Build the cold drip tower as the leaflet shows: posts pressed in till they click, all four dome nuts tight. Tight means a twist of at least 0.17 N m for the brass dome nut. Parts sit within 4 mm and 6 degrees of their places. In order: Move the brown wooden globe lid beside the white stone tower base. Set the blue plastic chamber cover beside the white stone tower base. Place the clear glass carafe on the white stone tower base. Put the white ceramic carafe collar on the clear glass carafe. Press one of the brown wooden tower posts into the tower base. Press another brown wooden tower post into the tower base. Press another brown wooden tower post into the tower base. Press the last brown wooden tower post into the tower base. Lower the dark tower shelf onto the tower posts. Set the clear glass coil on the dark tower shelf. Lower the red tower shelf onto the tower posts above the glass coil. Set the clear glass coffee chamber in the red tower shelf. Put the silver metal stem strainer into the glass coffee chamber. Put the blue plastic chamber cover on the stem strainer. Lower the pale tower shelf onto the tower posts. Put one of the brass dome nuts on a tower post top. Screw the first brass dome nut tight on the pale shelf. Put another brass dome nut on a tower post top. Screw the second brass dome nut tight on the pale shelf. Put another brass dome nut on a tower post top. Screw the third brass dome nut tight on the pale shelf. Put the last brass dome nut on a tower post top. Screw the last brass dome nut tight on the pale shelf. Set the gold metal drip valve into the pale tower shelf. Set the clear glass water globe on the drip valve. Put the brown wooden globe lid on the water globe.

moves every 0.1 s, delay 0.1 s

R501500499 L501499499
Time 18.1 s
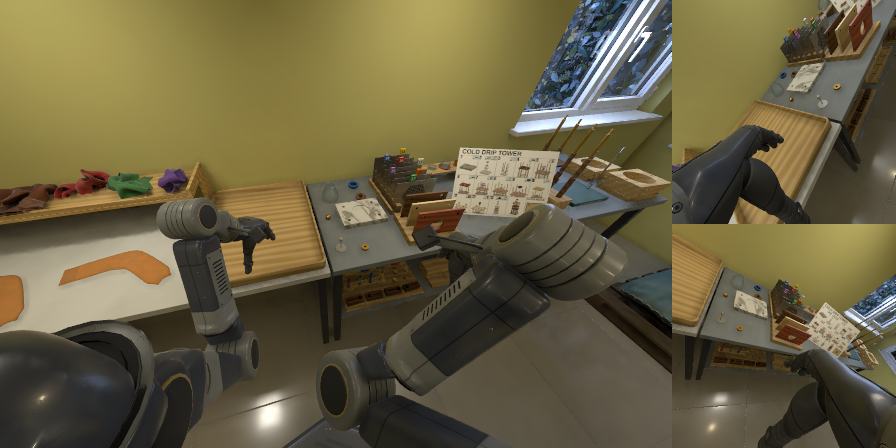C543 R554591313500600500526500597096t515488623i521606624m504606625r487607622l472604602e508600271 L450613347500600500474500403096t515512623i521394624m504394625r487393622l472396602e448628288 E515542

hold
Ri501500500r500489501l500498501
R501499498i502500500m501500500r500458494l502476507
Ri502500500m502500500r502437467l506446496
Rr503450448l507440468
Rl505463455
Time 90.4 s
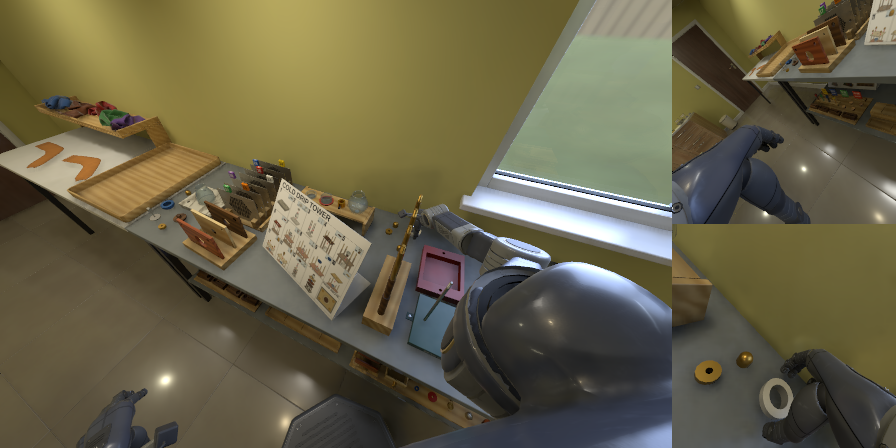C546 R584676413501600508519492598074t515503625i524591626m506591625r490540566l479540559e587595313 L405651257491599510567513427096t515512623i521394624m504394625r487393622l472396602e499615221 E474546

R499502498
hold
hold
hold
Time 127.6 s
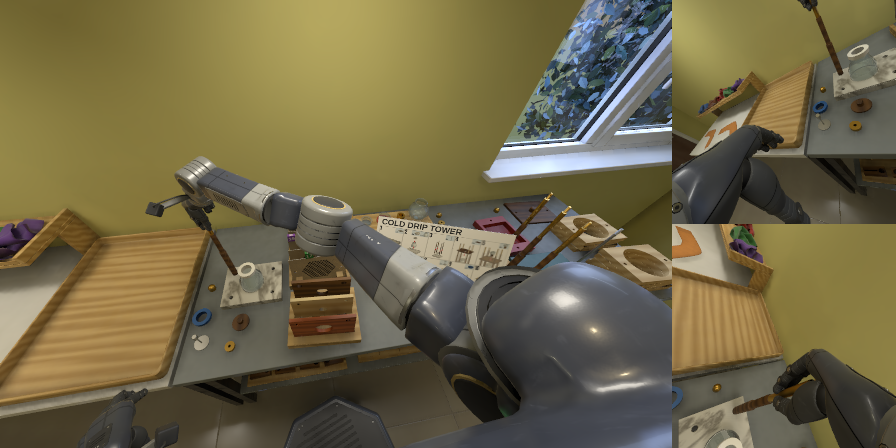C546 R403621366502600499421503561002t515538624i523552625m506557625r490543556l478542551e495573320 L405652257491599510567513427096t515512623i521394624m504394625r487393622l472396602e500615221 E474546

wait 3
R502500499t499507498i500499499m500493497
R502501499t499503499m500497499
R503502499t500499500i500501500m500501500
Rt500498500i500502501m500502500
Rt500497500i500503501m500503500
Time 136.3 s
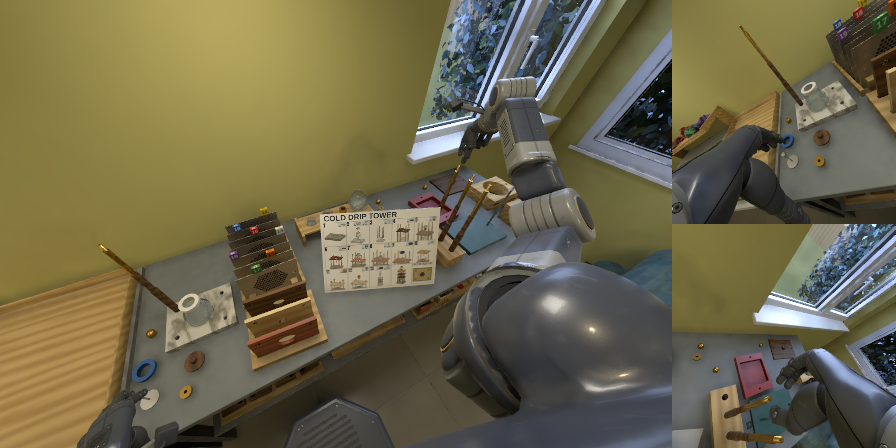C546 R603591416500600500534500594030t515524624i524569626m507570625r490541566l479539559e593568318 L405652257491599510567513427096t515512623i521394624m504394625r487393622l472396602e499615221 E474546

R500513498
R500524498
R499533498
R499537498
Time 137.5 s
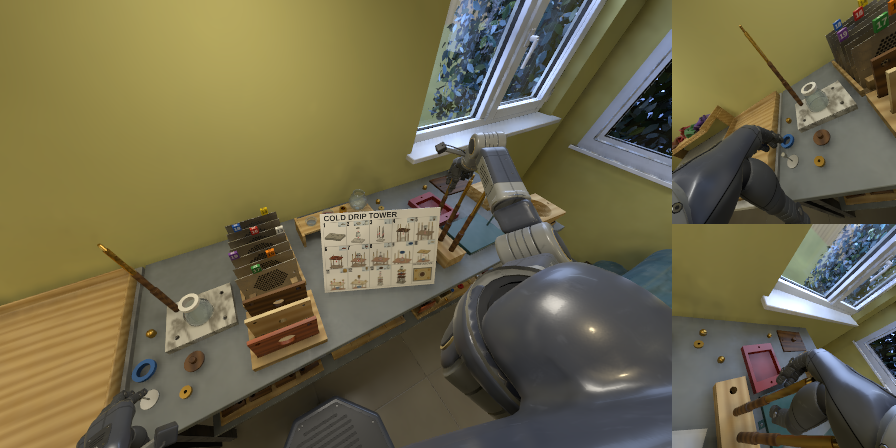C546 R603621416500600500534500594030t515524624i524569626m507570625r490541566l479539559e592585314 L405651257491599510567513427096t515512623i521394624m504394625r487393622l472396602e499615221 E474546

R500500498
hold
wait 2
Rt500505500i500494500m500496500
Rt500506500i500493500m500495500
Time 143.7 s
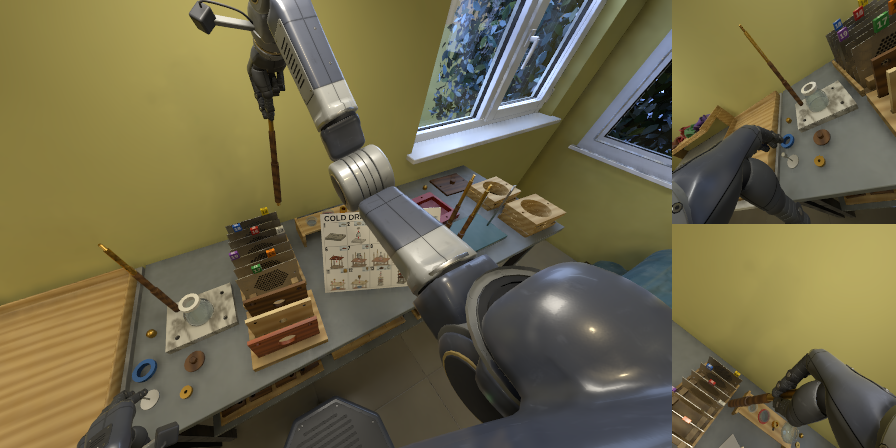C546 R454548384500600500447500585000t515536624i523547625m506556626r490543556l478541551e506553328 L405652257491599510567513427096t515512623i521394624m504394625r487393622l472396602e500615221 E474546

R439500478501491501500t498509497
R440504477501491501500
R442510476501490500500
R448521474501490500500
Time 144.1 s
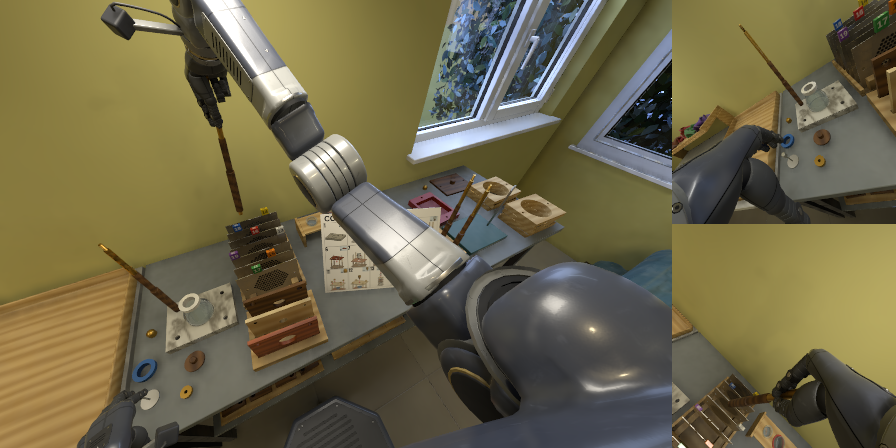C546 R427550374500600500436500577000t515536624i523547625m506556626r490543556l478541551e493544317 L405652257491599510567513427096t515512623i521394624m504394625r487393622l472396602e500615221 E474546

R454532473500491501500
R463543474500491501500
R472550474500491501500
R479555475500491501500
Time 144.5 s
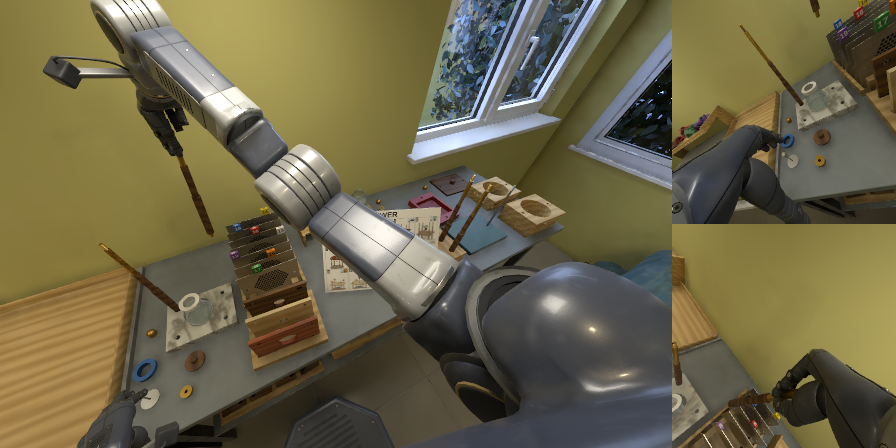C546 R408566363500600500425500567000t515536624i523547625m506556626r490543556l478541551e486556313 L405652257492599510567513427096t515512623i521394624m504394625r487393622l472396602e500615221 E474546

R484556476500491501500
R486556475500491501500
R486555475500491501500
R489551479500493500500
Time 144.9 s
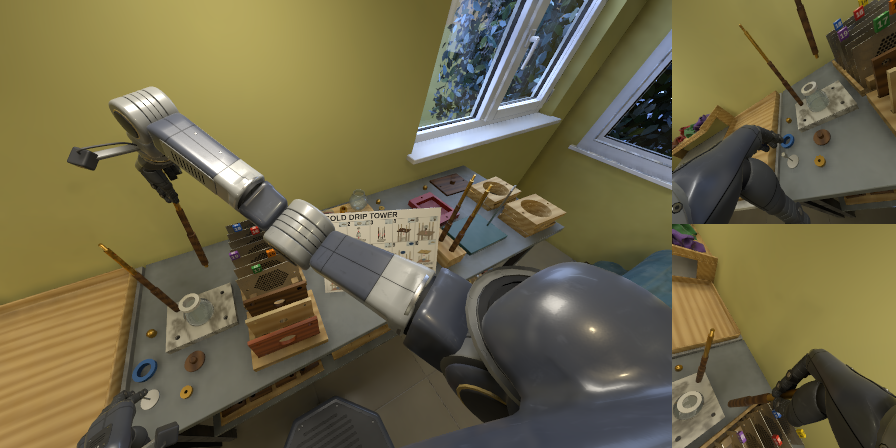C546 R400591352499600500417499556000t515536624i523547625m506556626r490543556l478541551e486577310 L405652257491599510567513427096t515512623i521394624m504394625r487393622l472396602e500615221 E474546

R492545485500495500500
R496536491500497500500
R499527495
R501515498
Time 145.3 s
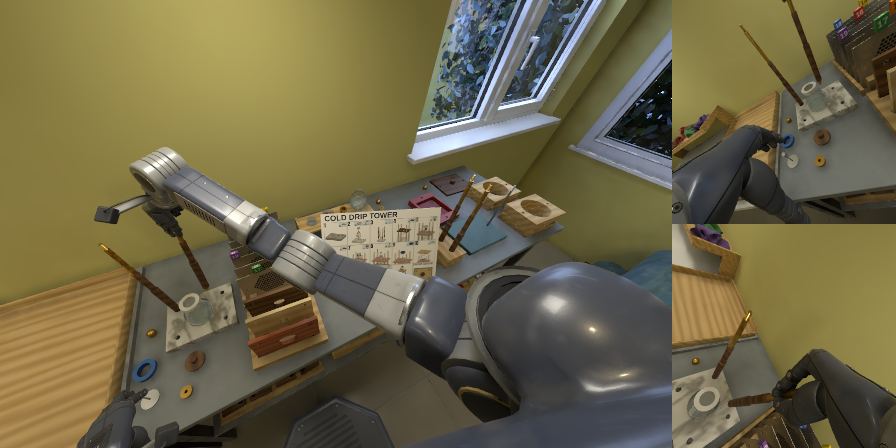C546 R396610347500600500413500550000t515536624i523547625m506556626r490543556l478541551e488586307 L405652257492599510567513427096t515512623i521394624m504394625r487393622l472396602e500615221 E474546

hold
hold
hold
hold
R502499500
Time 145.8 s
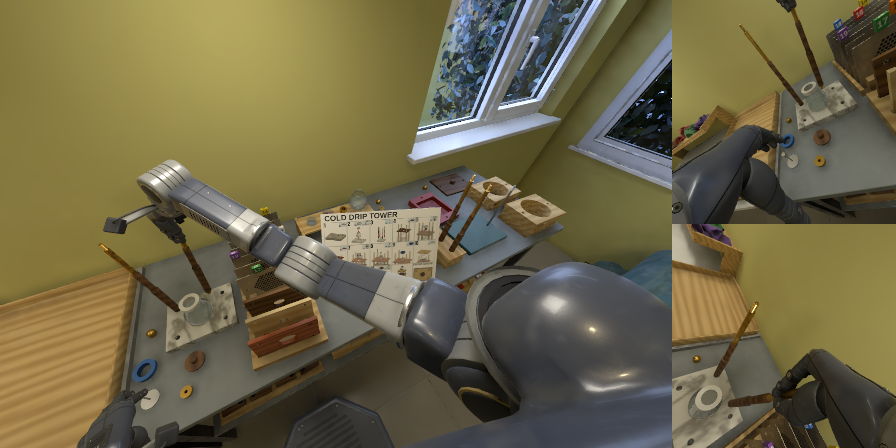C546 R396612346500600500413499550000t515536624i523547625m506556626r490543556l478541551e488587307 L405652257492599510567513427096t515512623i521394624m504394625r487393622l472396602e500615221 E474546

R503499500
hold
hold
hold
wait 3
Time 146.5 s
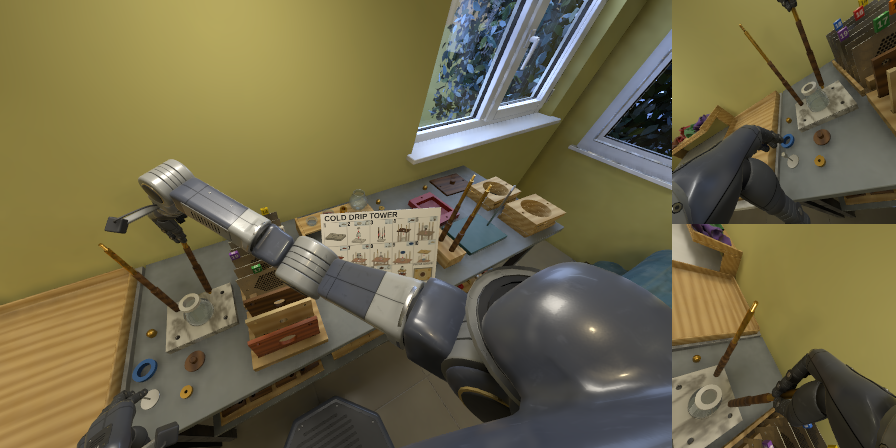C546 R397613347500600500413499550000t515536624i523547625m506556626r490543556l478541551e488587307 L405652257492599510567513427096t515512623i521394624m504394625r487393622l472396602e500615221 E474546

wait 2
R501499499501500498500
R501499498502500496500
R501499497502500496500
R501500498502500496500
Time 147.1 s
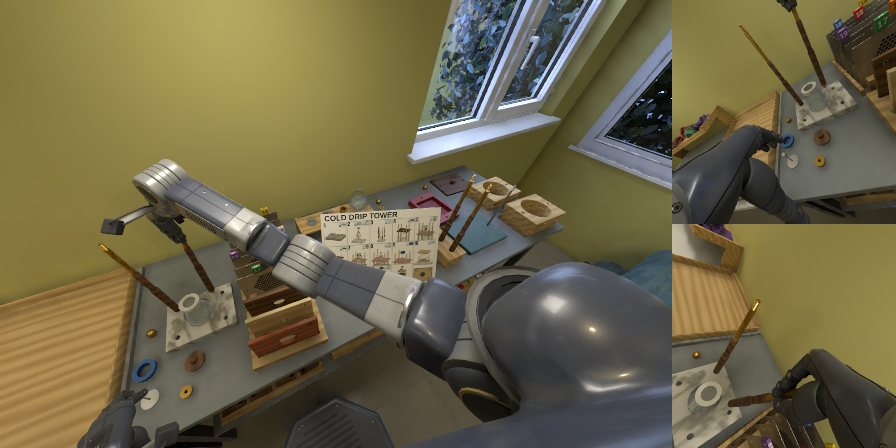C546 R397613346504600502413502550000t515536624i523547625m506556626r490543556l478541551e487585306 L405652257491599510567513427096t515512623i521394624m504394625r487393622l472396602e500615221 E474546

R501500498502500496500
R501499497502500496500
R501499498502500497500
hold
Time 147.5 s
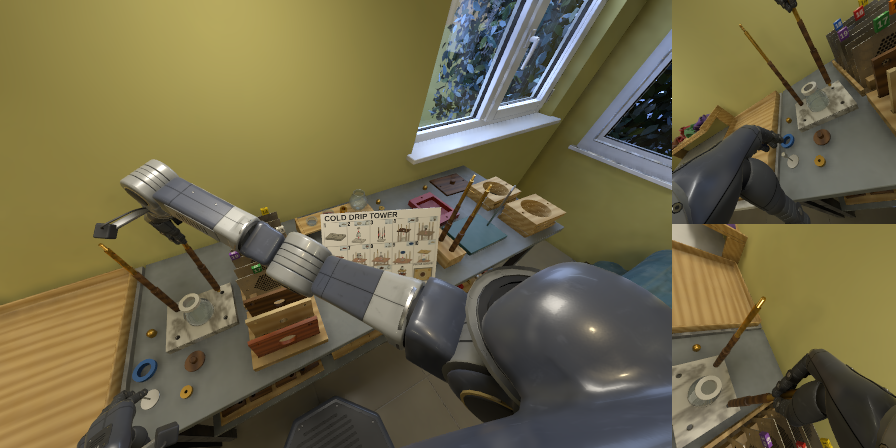C546 R397613346510599505414506550000t515536624i523547625m506556626r490543556l478541551e485583305 L405652257492599510567513427096t515512623i521394624m504394625r487393622l472396602e500615221 E474546

hold
hold
hold
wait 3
R502505498
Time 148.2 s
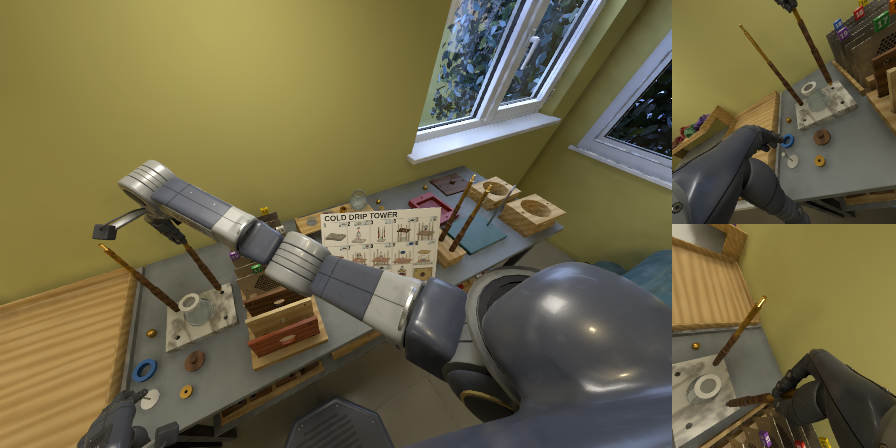C546 R397613346510599506414506550000t515536624i523547625m506556626r490543556l478541551e485583305 L405652257492599510567513427096t515512623i521394624m504394625r487393622l472396602e500615221 E474546

R502511498
R502511499
R501507499
R501504499
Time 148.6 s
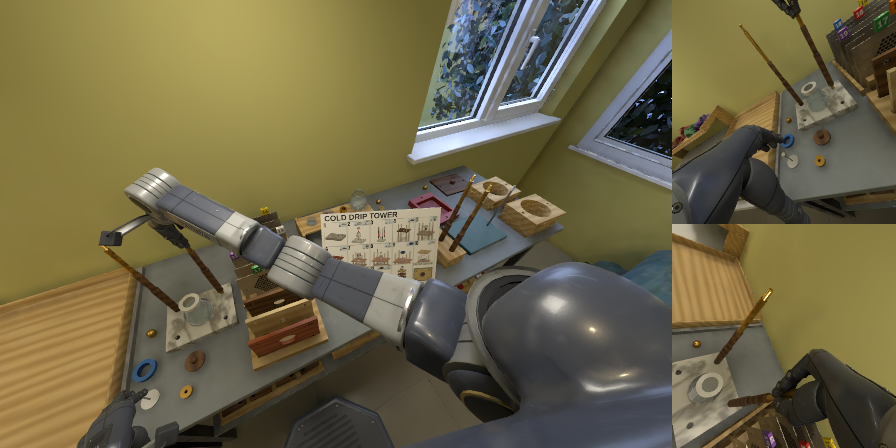C546 R397617346510599505414506550000t515536624i523547625m506556626r490543556l478541551e486585305 L405652257492599510567513427096t515512623i521394624m504394625r487393622l472396602e500615221 E474546

R501503499
hold
hold
hold
R501503499
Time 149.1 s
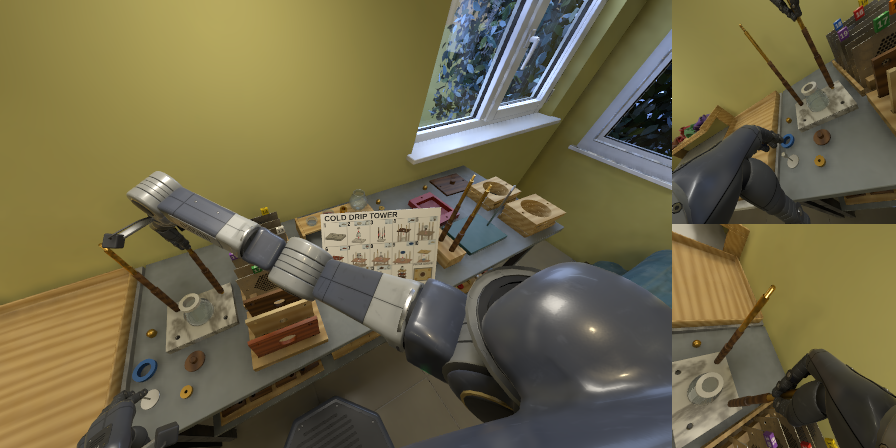C546 R397619346510599506414506550000t515536624i523547625m506556626r490543556l478541551e486585305 L405652257492599510567513427096t515512623i521394624m504394625r487393622l472396602e500615221 E474546

R501506499
R502506499
R502504499
R501503500
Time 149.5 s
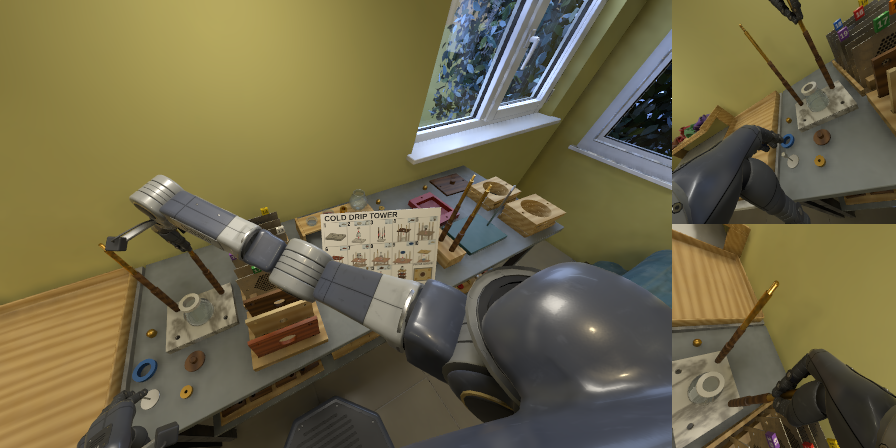C546 R397621346510599506414506550000t515536624i523547624m506556626r490543556l478541551e486587305 L405652257492599510567513427096t515512623i521394624m504394625r487393622l472396602e500615221 E474546

R501504499
R501504499
hold
hold
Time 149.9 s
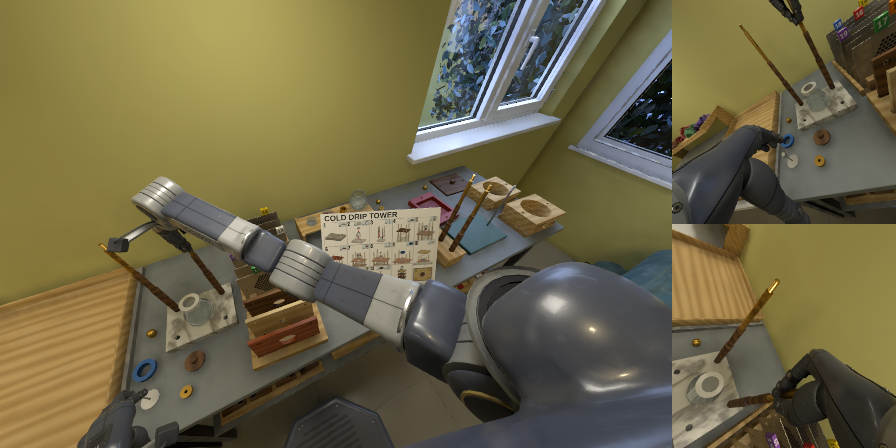C546 R396621346510599506414506550000t514536624i523546624m506556626r490543556l478541551e486587305 L405652257491599510567513427096t515512623i521394624m504394625r487393622l472396602e500615221 E474546

R501499499500500500500
hold
hold
hold
R501499499
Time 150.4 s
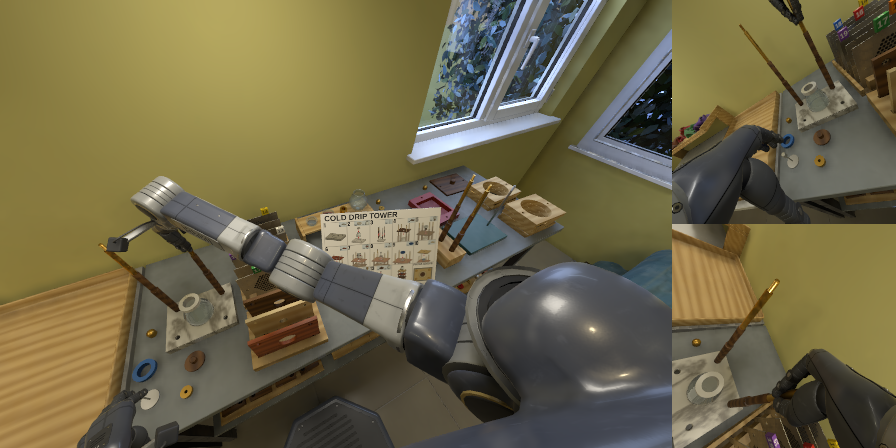C546 R397621346510599506414506550000t514536624i523547624m506556626r490543556l478541551e486586305 L405652257491599510567513427096t515512623i521394624m504394625r487393622l472396602e500615221 E474546

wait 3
Rt498508497m500491496
R501500499t499504499m500496498
R502503499t500499500m499500500
R502503498t500499500i500502500m500502500
R502503499t500497500i500504501m500503500
Rt500496500i501505501m500504500
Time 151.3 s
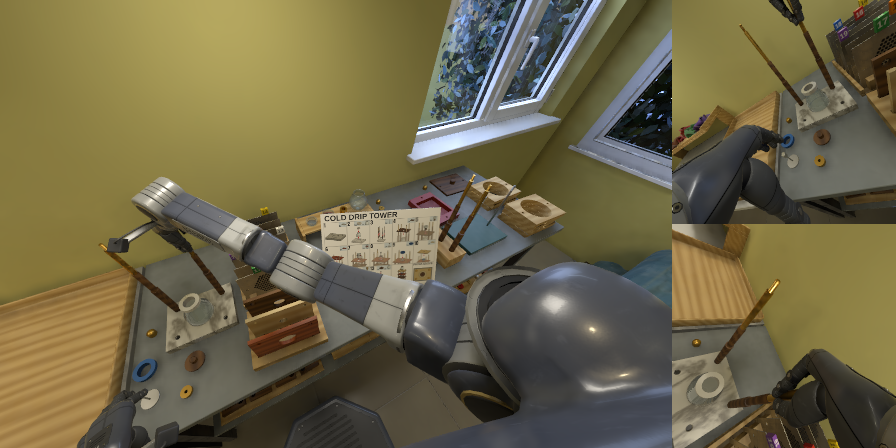C546 R396622346510599506414505550003t514534624i522546624m506558626r490543556l478541551e486587305 L405652257492599510567513427096t515512623i521394624m504394625r487393622l472396602e500615221 E474546

Rt500492500i501516501m500508500r500499502l500499501
Rt501490500i503527500m500511500r500497504l500499503
Rt501494500i501524498m501508499r500498506l501497504
Ri500511499r500499503l501499505
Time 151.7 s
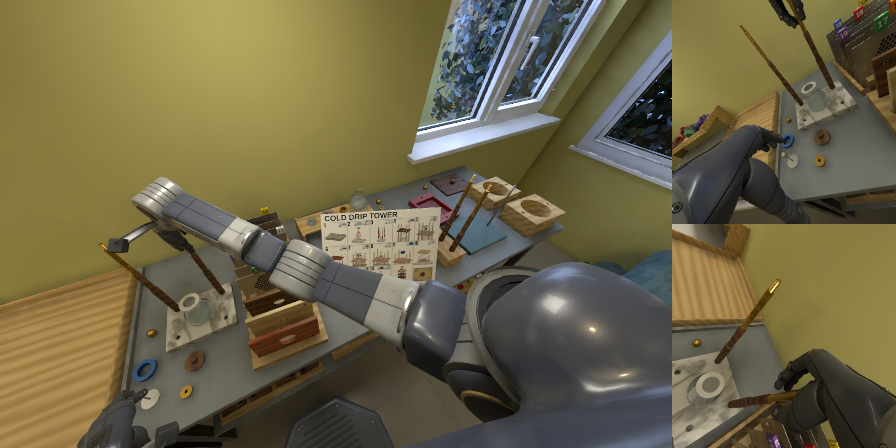C546 R396622346510599506414506550030t515524624i524569624m506569626r490540560l478540554e486587305 L405652257492599510567513427096t515512623i521394624m504394625r487393622l472396602e500615221 E474546

Ri499501501r500500502
Rr500500502l500500503
R503501499i500498501
R503491499r500500502l500500502
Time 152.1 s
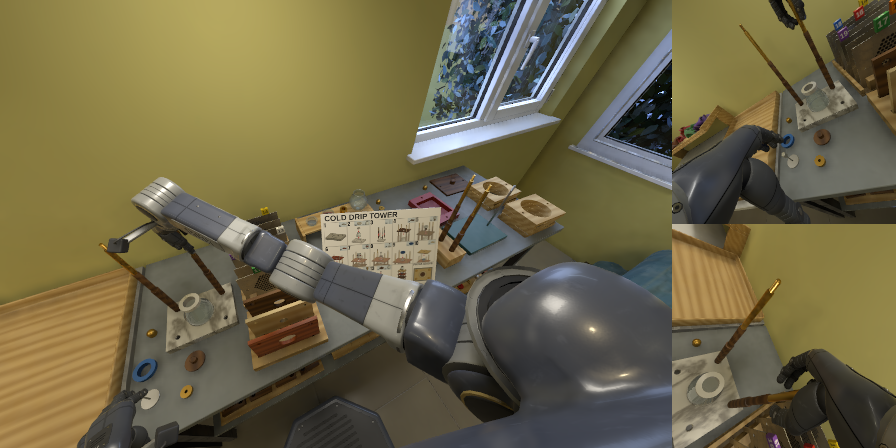C546 R397622346510599506414506550031t515524624i523570625m507570625r490540563l479539558e486587305 L405652257492599510567513427096t515512623i521394624m504394625r487393622l472396602e500615221 E474546

R502476500r500500502
R502457500r500500502
R503445500
R515446505500502500500
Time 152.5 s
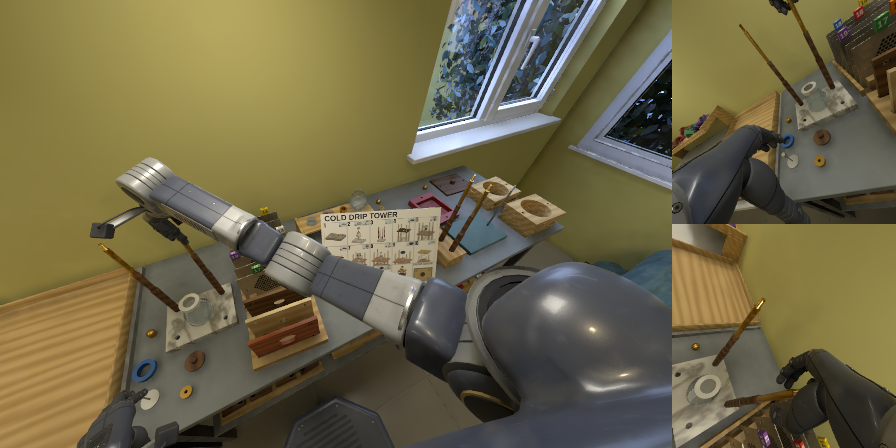C546 R397605346510599506414506550030t515524624i524569626m507570625r490540565l479539559e484579306 L405652257492599510567513427096t515512623i521394624m504394625r487393622l472396602e500615221 E474546

R532455512500505500500
R547470520500508501500
R557485525500510501500
R561494526499512500500
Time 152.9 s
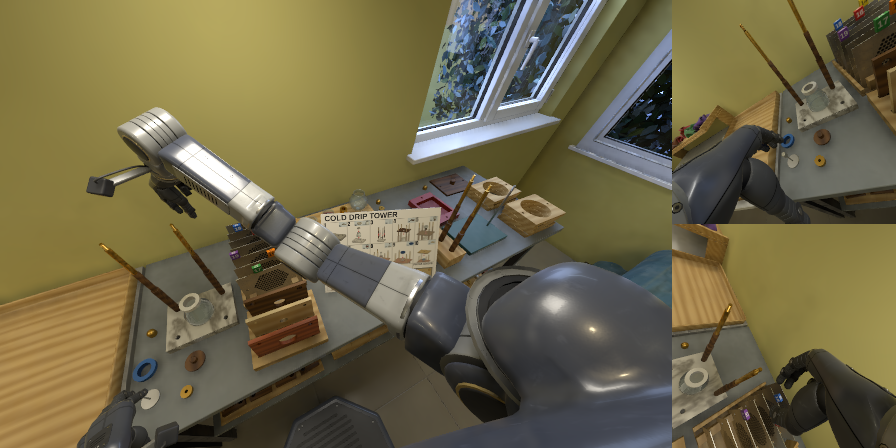C546 R415591354509599505420504559030t515524624i524569626m507570625r490540566l479539559e492583314 L405652257492599510567513427096t515512623i521394624m504394625r487393622l472396602e500615221 E474546

R561495526499512500500
R561495526500512500500
R561495525500512500500
R561495525500512501500
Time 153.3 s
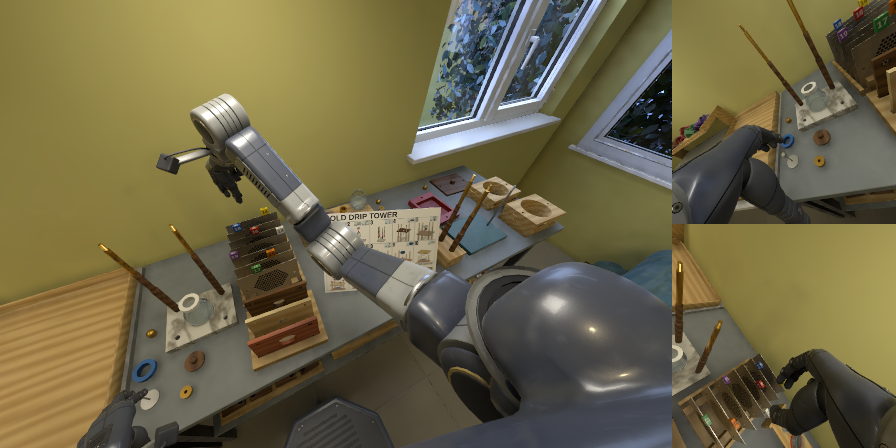C546 R441589365508600503432503573030t515524624i524569626m507570625r490540566l479539559e504591320 L405652257492599510567513427096t515512623i521394624m504394625r487393622l472396602e500615221 E474546

R561495526500512501500e530509513
R561495526500512500500e530505513
R560495526500512500500
R560495525500512500500
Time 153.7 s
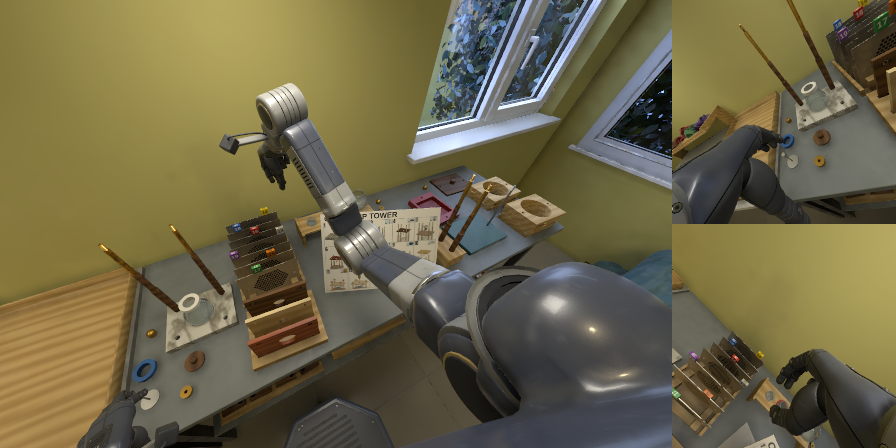C546 R468587377507600502446502584030t515524624i524569626m507570625r490540566l479539559e517595325 L405652257491599510567513427096t515512623i521394624m504394625r487393622l472396602e500615221 E474546

R560494523500512500500
R560495521500512501500
R561496519500512501500
R562496517500512500500
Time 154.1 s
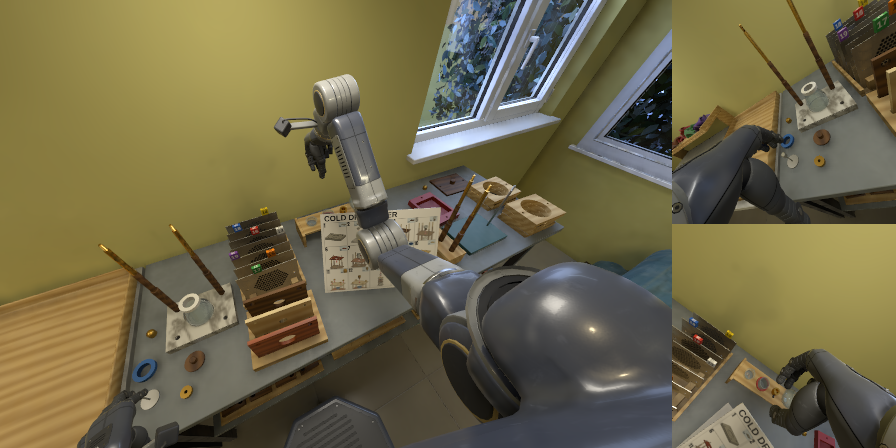C546 R495585388505600501463501593030t515524624i524569626m507570625r490540566l479539559e529596328 L405652257491599510567513427096t515512623i521394624m504394625r487393622l472396602e500615221 E474546

R563496514501512500500
R563497511501512501500
R563499509500512501500
R564499507500512501500
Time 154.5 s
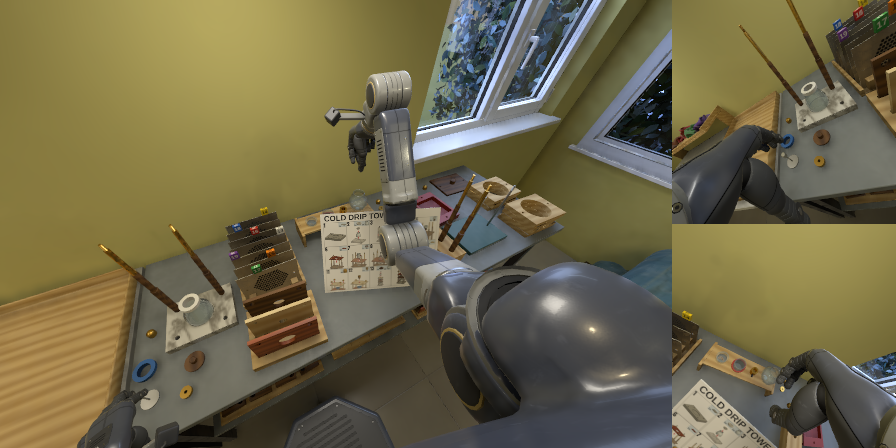C546 R523584394504600500481501598030t515524624i524569626m507570625r490540566l479539559e540596329 L405652257491599510567513427096t515512623i521394624m504394625r487393622l472396602e500615221 E474546

R564500505500512500500
R564500505500512500500
R564499505500512501500
R563499505501512501500
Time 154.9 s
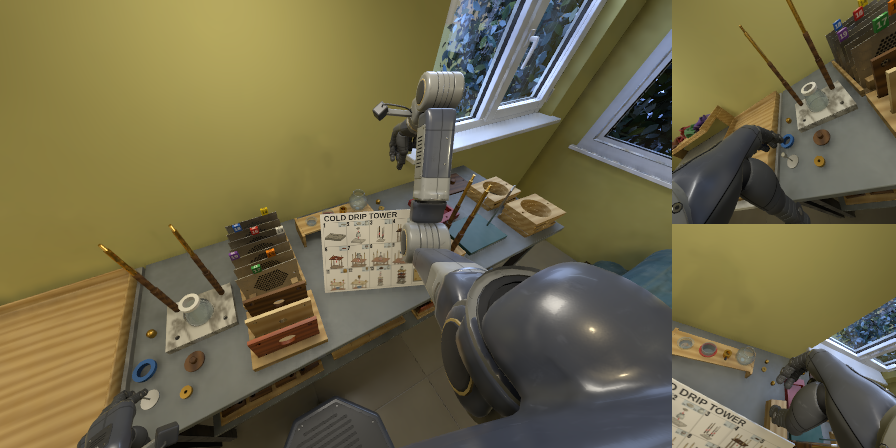C546 R552584397502600499499501600030t515524624i524569626m507570625r490540566l479539559e552596329 L405652257491599510567513427096t515512623i521394624m504394625r487393622l472396602e500615221 E474546

R563499505501512500500
R564499505501511500500e529491498
R564499505501512501500
R563498505501512501500
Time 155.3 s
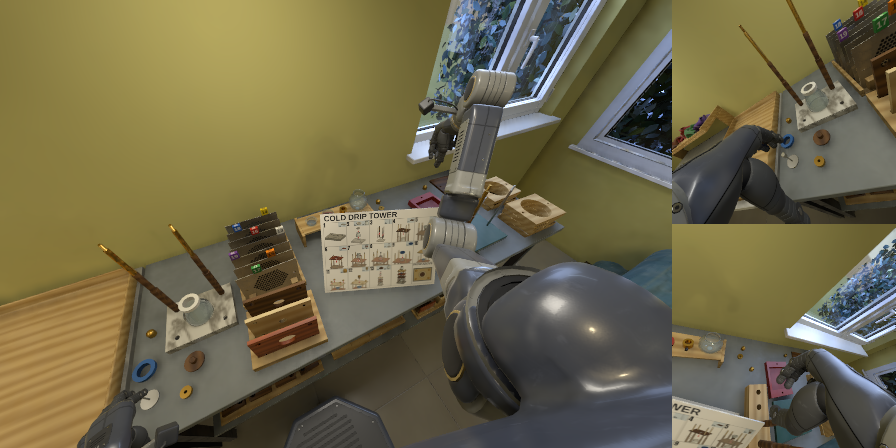C546 R581584400501600500517500598030t515524624i524569626m507570625r490540566l479539559e564592328 L405652257491599510567513427096t515512623i521394624m504394625r487393622l472396602e499615221 E474546

R562499505500512500500
R557502504500510500500
R548506503501508500500
R532511502501505500500
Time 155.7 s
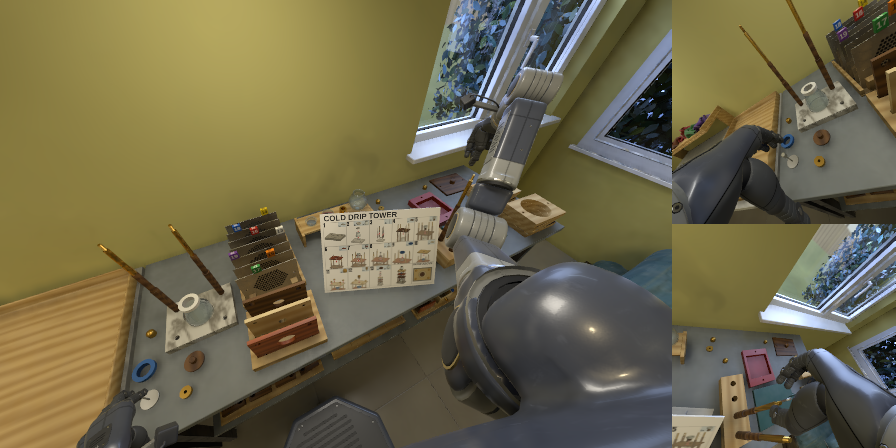C546 R606586402499600499532501595030t515524624i524569626m507570625r490540566l479539559e573585327 L405652257491599510567513427096t515512623i521394624m504394625r487393622l472396602e499615221 E474546

R515518500
R503515499501501499500
R499507499
hold
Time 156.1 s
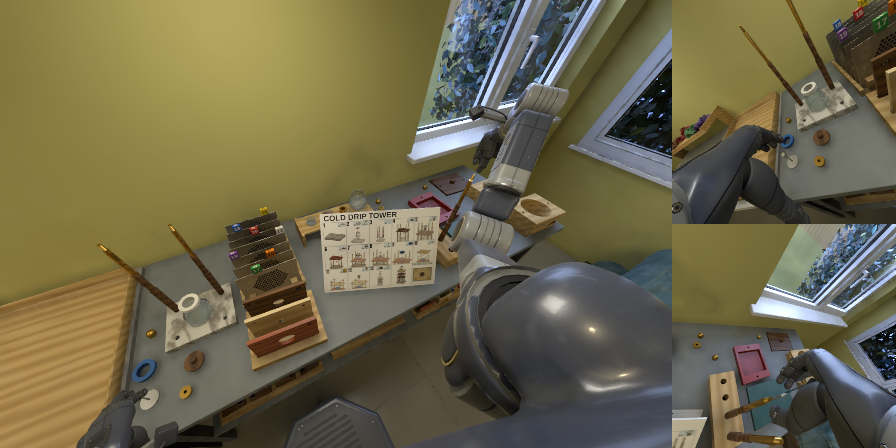C546 R610592403499600500534500594030t515524624i524569626m507570625r490540566l479539559e574588325 L405652257491599510567513427096t515512623i521394624m504394625r487393622l472396602e499615221 E474546

hold
hold
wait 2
R498499498
hold
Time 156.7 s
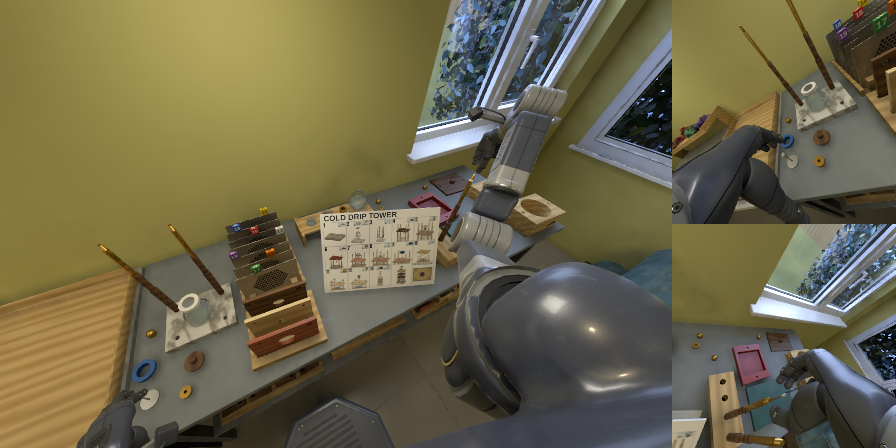C546 R610592403500600500534500594030t515524624i524569626m507570625r490540566l479539559e574588325 L405652257491599510567513427096t515512623i521394624m504394625r487393622l472396602e499615221 E474546

R498499498
hold
hold
R500504497
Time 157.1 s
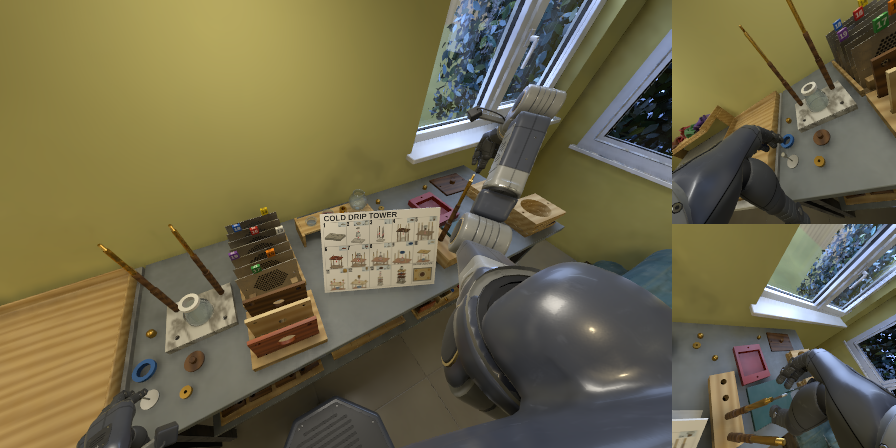C546 R610592403500600500534500594030t515524624i524569626m507570625r490540566l479539559e574589325 L405652257491599510567513427096t515512623i521394624m504394625r487393622l472396602e499615221 E474546

R500512496
R500523497
R499532498
R499536498
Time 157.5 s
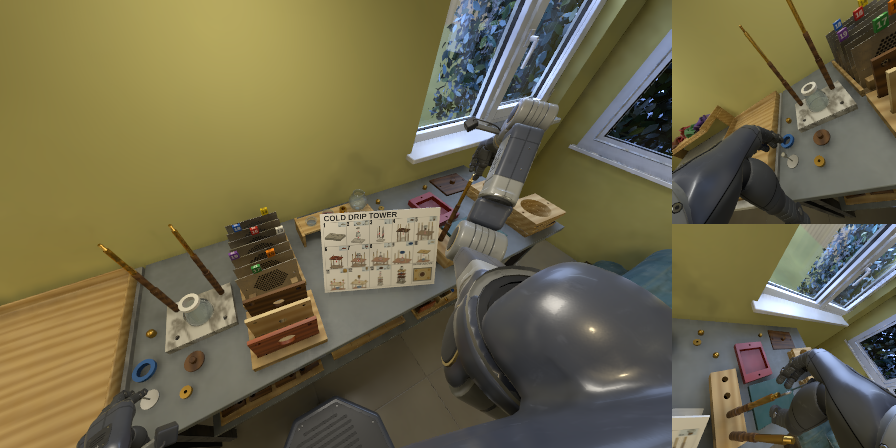C546 R610602402500600500534500594030t515524624i524569626m507570625r490540566l479539559e572595322 L405652257491599510567513427096t515512623i521394624m504394625r487393622l472396602e499615221 E474546

R499535498
R499530498
R499524498
R500518499
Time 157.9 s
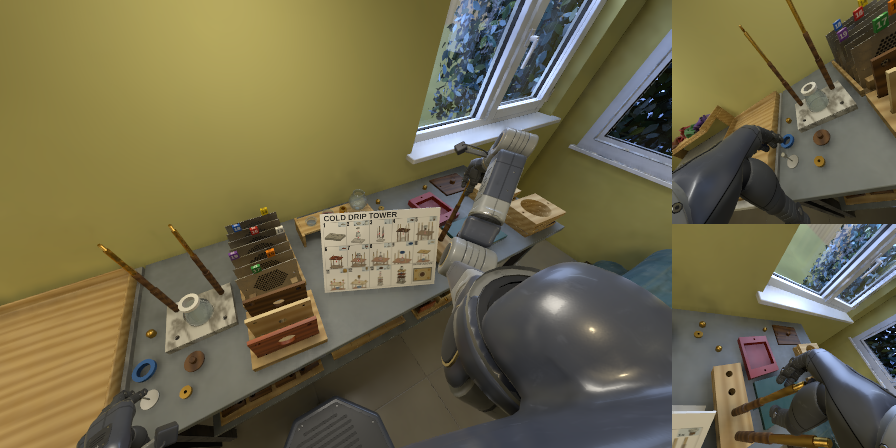C546 R610616402500600500534500594030t515524624i524569626m507570625r490540566l479539559e570603318 L405652257491599510567513427096t515512623i521394624m504394625r487393622l472396602e499615221 E474546

R500513499
R499509498
R499506498
hold
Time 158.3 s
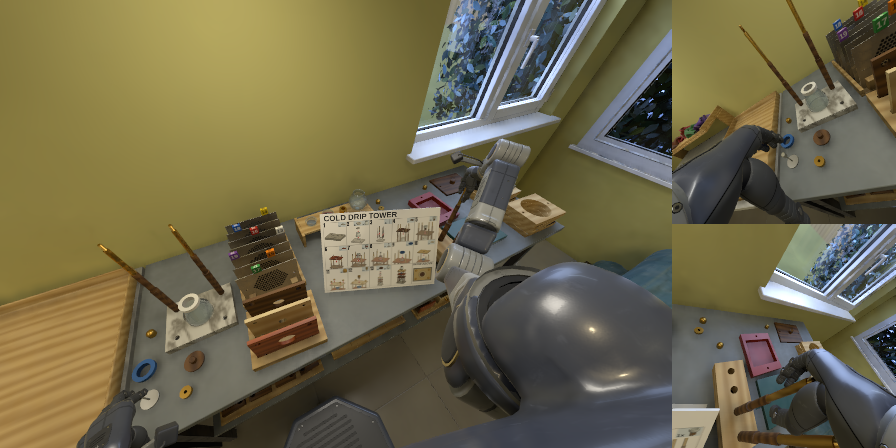C546 R610621402500600500534500594030t515524624i524569626m507570625r490540566l479539559e569605317 L405652257491599510567513427096t515512623i521394624m504394625r487393622l472396602e499615221 E474546

hold
R500499499
hold
Rt500504500i500495500m500496500
Ri500494500
Rt500504500i500494500m500495500
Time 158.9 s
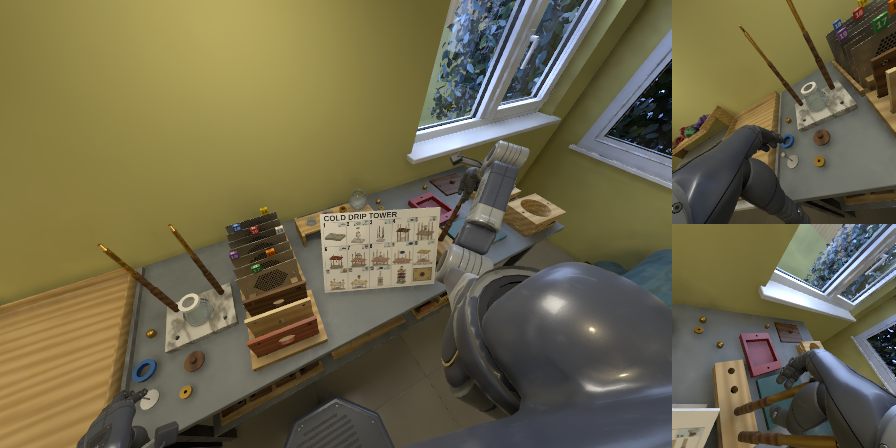C546 R610621402500600500534500594026t515526624i524567626m507568625r490540566l479539559e569605317 L405652257491599510567513427096t515512623i521394624m504394625r487393622l472396602e499615221 E474546

Rt500504500i500494500m500495500
Rt500504500i500494500m500495500
Rt500504500i500494500m500495500
Rt500504500i500494499m500495500
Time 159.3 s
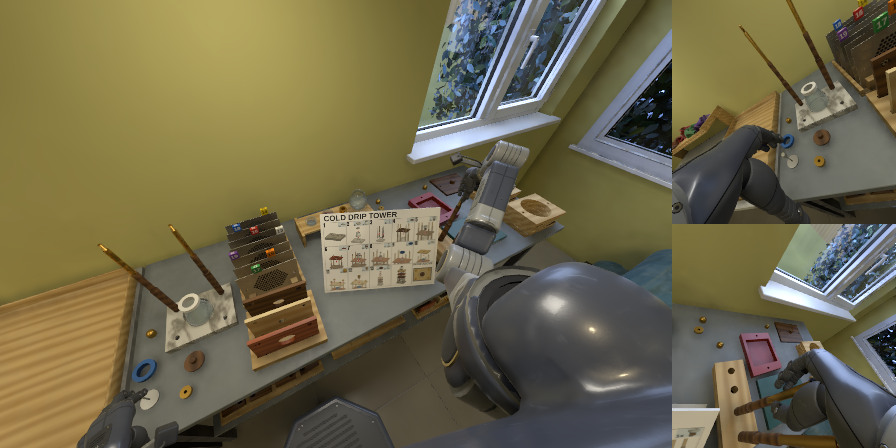C546 R610621402500600500534500594014t515531624i524559626m507562625r490540566l479539559e569605317 L405652257491599510567513427096t515512623i521394624m504394625r487393622l472396602e499615221 E474546

Rt500504500i500494499m500495500
Rt500504500i500494500m500495500
Rt500502500m500495500
Rt500503499i499500499m500499499
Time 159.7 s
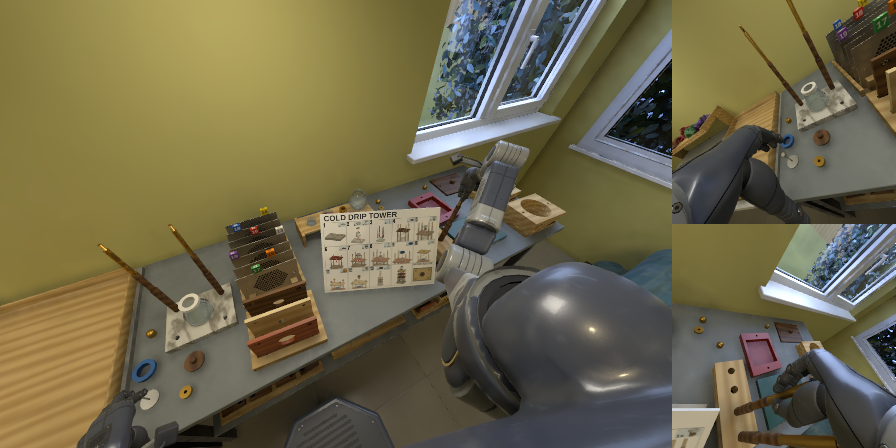C546 R610621402500600500534500594005t515534625i524552626m507556626r490540566l479539559e569605317 L405652257491599510567513427096t515512623i521394624m504394625r487393622l472396602e499615221 E474546

Rt500507497i499499498m499498498r500500499l500500499
Rt501511496i499498498m499497497r500500497l501500497
Rm499496498
Rt500508498m500495498r500500497l501501497
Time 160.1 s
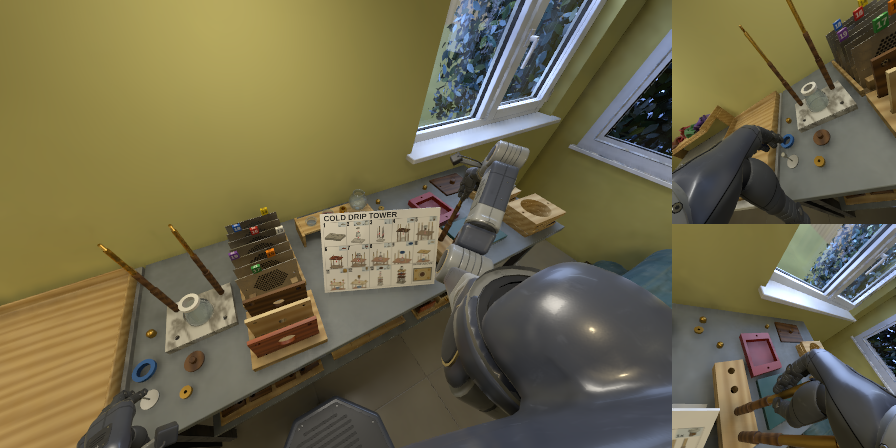C546 R610621402500600500534500594003t516536624i523552625m506556625r490540564l479539558e569605317 L405652257491599510567513427096t515512623i521394624m504394625r487393622l472396602e499615221 E474546

Rt500506499i500498500m500496499r500500497l501500498
Rt499505499i500499500m500497499l500500498
R499496498r500500497l500500498
R499483498
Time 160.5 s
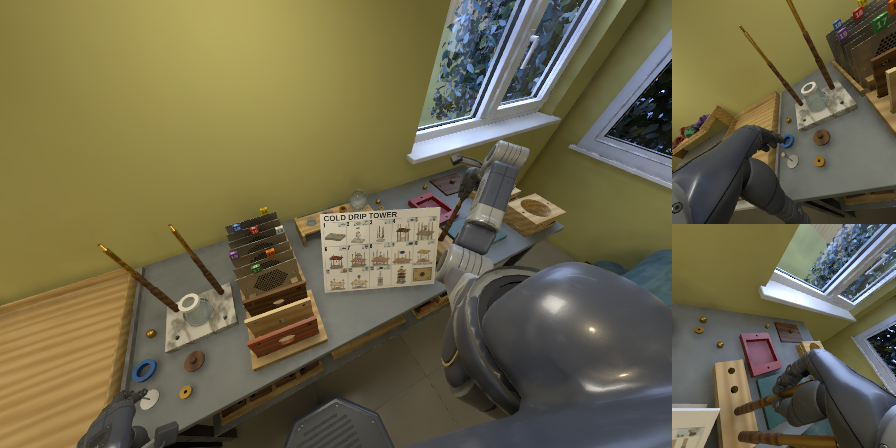C546 R610621402500600500534500594003t516536624i524552625m506556625r491540560l479539555e569605317 L405652257491599510567513427096t515512623i521394624m504394625r487393622l472396602e499615221 E474546

R499466499500499500500t499507498m500495498r499501498l500501498
R495450500i499498499
R489442501500497499500t500508497r500501499
R481439503500494499500t500509497i499497499m500494497r500501498l500501499
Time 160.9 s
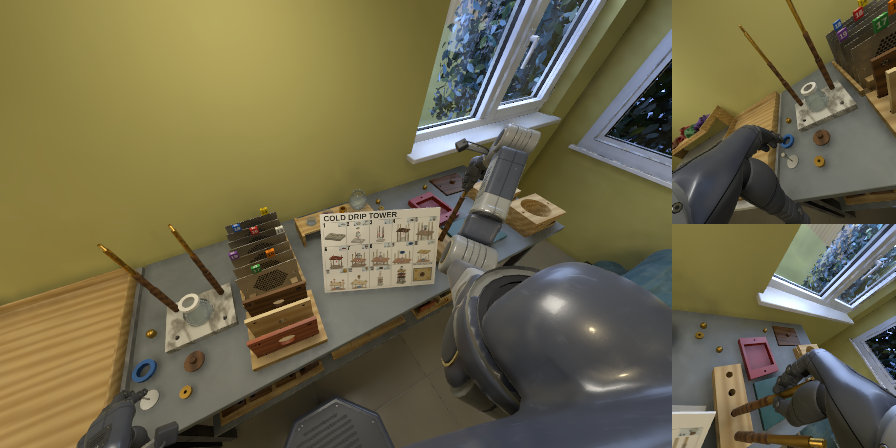C546 R608605402500600500533500594003t515536624i523551625m506556625r490541558l479540553e571596323 L405652257491599510567513427096t515512623i521394624m504394625r487393622l472396602e499615221 E474546

R474440504500491500500
R470441505500490501500r500501499l500501499
R468441505500490500500r500501499
R466442504500490500500
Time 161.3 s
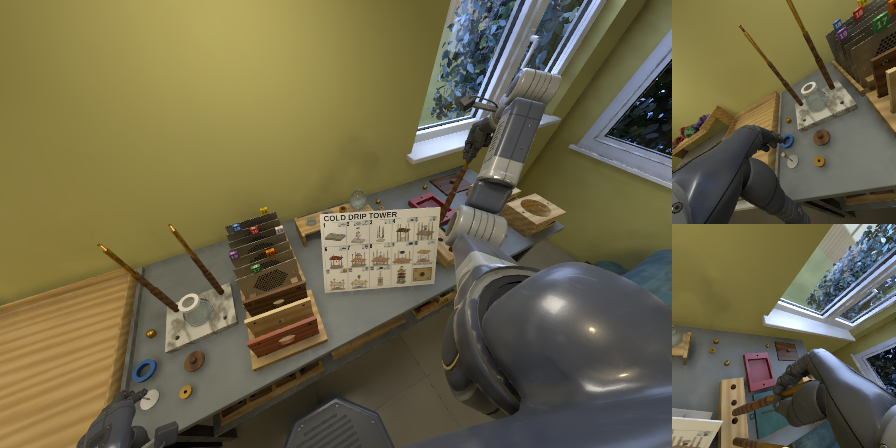C546 R597579405500600500520500598003t515536624i523551625m506556625r490542557l478542551e570579330 L405652257491599510567513427096t515512623i521394624m504394625r487393622l472396602e499615221 E474546

R463445502500490501500
R457451498500490500500
R451457493500490500500
R446467487500490501500
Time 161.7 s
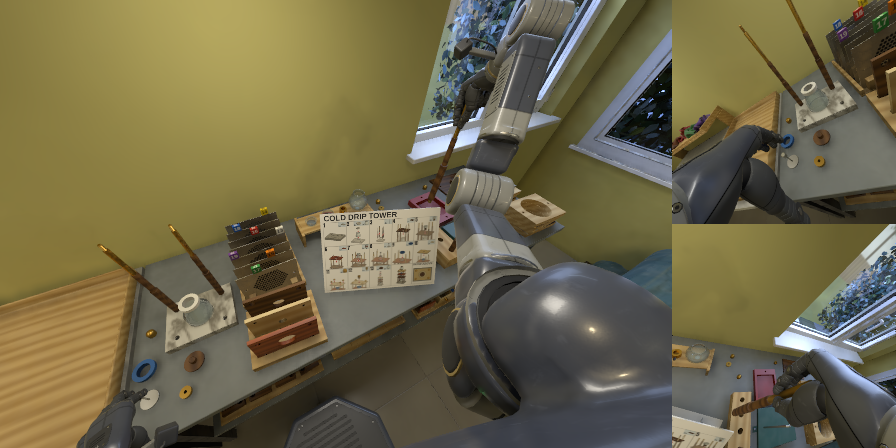C546 R579556406500600499505501600003t515536624i523551625m506556625r490542556l478542551e564563335 L405652257491599510567513427096t515512623i521394624m504394625r487393622l472396602e499615221 E474546

R443476483500490500500
R446487481500491500500e479502505
R451493480500492501500t499509497i500499499m500493497r499501500e486508502
R452496480501492501500e508507498
